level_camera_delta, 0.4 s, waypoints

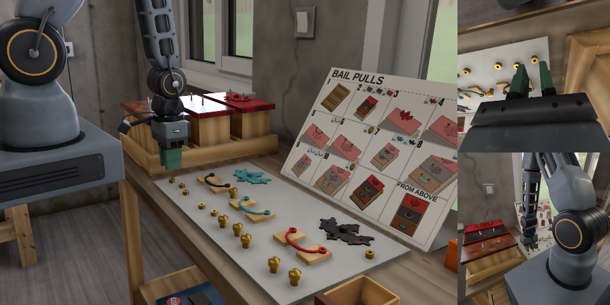R -138 314 868, 0 100 0, -49 0 87, 22. Base. Camera 376, 0 32 95, 100 0 0

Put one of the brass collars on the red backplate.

R499540502500500500500 B500500500
